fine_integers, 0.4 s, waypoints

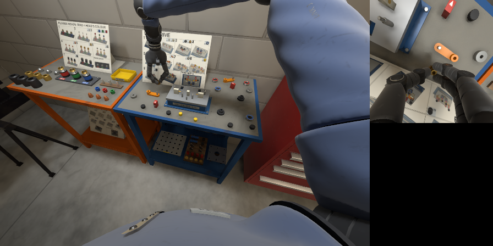R 858 100 74, -1 5 -100, -13 99 5, 2, tips 0 -12 175, 15 12 178, -15 14 177. Base. Camera 134 -8 535, 63 -4 -77, -7 -100 0
85757,9968,7433,2098,-31315,-862,234,0,-1201,17540,1517,1162,17759,-1517,1405,17745,0,0,0

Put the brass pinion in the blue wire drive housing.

85770,9967,7582,2094,-31307,-843,0,0,-901,17440,1517,704,17575,-1517,905,17645,3,3,-1
